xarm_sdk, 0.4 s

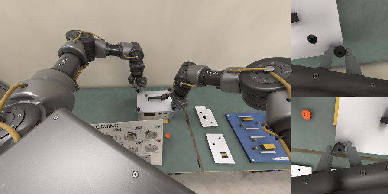R 533 65 156, 0 0 -100, 61 80 0, 32. L 546 339 155, 0 0 -100, -15 99 0, 27. Base. Camera 117 38 734, 54 31 -78, 49 -87 0
right.set_servo_cartesian([533.3, 64.6, 155.9, 179.7, -0.1, 142.7])
right.set_gripper_position(245)
left.set_servo_cartesian([546.3, 339.1, 155.4, -179.8, 0.1, -171.4])
left.set_gripper_position(205)
base.move(0.0, 0.0, 0.0)

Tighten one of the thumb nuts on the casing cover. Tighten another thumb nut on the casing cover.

right.set_servo_cartesian([533.8, 65.2, 156.3, 179.9, -0.2, 148.0])
right.set_gripper_position(106)
left.set_servo_cartesian([545.7, 339.1, 155.5, -179.8, 0.2, -166.0])
left.set_gripper_position(106)
base.move(0.1, 0.0, 0.0)
